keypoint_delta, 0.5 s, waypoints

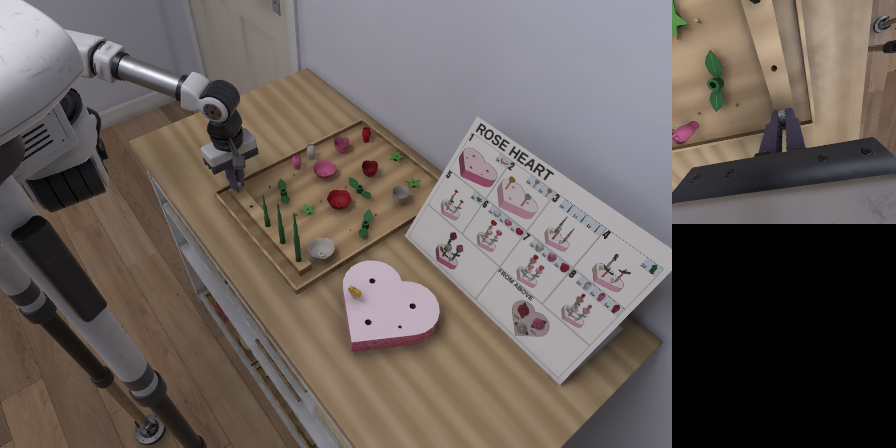R -231 802 810, 0 100 0, -79 0 -61, 7. Base. Camera 858, 0 76 65, 100 0 0

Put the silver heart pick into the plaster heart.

R520450490494500496506500504 B501500500
